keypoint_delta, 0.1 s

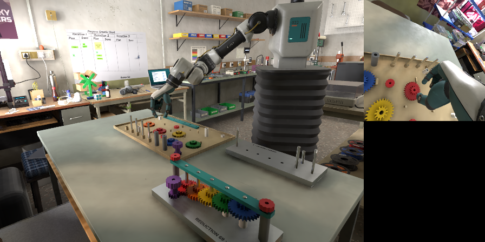R -99 254 915, 0 100 0, -100 0 -10, 13, tips 15 27 124, 15 67 125, 7 43 74, -10 41 66, -22 39 59. Base. Camera 1160, -1 30 95, 100 3 0

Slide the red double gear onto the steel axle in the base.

R494508503499500501499499501t500499500i500500500m500500500r500500500l500500500 B500500500
